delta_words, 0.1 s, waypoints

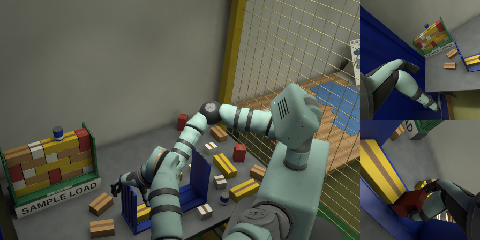R 3 1101 1051, 32 94 10, -54 9 84, 45, tips 13 10 105, 18 68 105, 3 68 105. L -92 788 726, 0 100 0, 91 0 -42, 81, tips 13 10 103, 18 -89 104, 3 -90 105. Base. Camera 1188, 3 58 82, 100 -5 0

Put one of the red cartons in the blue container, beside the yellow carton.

R left 6 down 8 near 4 tipaway 1 ccw 1 close 15t501518497i500490499m500493499 L right 0 tipaway 0 B500500500
